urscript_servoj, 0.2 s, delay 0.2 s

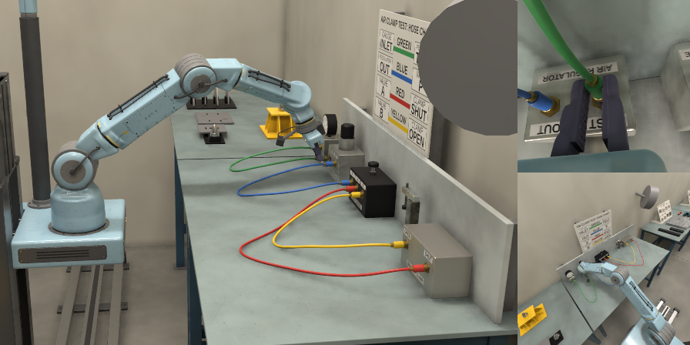R joints 2 49 23 66 -44 55 11, 764 100 921, 39 -1 -92, 0 100 -1, 13. Torso joints 429. Base. Camera 248 -1956 1519, 15 94 -30, 99 -16 2
servoj([0.0354, 0.8499, 0.3979, 1.1515, -0.7671, 0.9673, 0.1972])
rq_move(207)
set_torso([0.429])
set_base([0.000, 0.000, 0.0000])

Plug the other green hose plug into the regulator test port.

servoj([0.0323, 0.8623, 0.3965, 1.1244, -0.7682, 0.9816, 0.1828])
rq_move(255)
set_base([0.000, 0.000, -0.0001])
